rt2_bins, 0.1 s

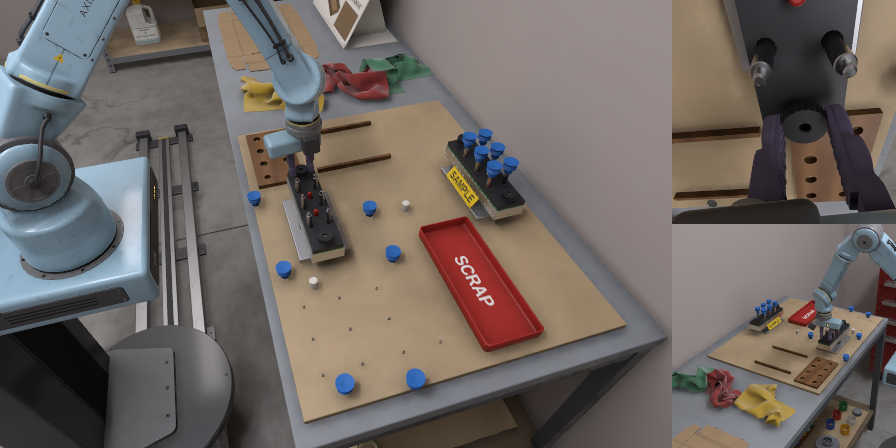R 497 90 99, 0 0 -100, -99 -12 0, 26. Base. Camera 368 -617 683, 18 66 -73, 96 -27 -2

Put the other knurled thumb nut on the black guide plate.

0 127 126 128 128 128 82 196 128 128 128
